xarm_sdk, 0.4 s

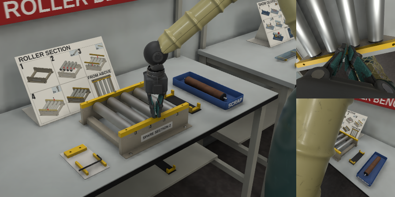R 639 44 117, -1 1 -100, -68 -73 0, 8. Camera -58 959 783, 55 -69 -47, -78 -62 -1
arm.set_servo_cartesian([638.8, 43.8, 116.9, -179.8, 0.7, -43.1])
arm.set_gripper_position(58)

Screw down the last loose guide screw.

arm.set_servo_cartesian([629.2, 40.6, 116.7, -180.2, 0.0, -93.6])
arm.set_gripper_position(0)
